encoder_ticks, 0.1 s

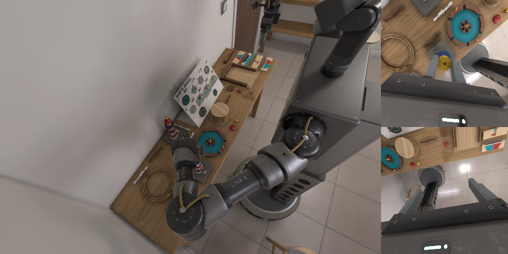R joints 157 53 -126 138 -77 40 167, 340 -348 504, 0 0 -100, 0 -100 0, 110. L joints 94 63 -106 127 -59 -9 -85, 440 311 256, 20 -28 -94, -82 -57 0, 30. Torso joints 884. Base. Camera 166 597 1118, 36 -41 -84, -87 -48 -14
3829,2647,620,3615,1170,2503,3952,110,3115,2769,840,3490,1379,1951,1077,30,884,0,0,2048

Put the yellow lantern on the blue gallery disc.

3829,2647,620,3615,1170,2503,3952,110,3111,2769,839,3488,1382,1948,1074,19,884,0,0,2048
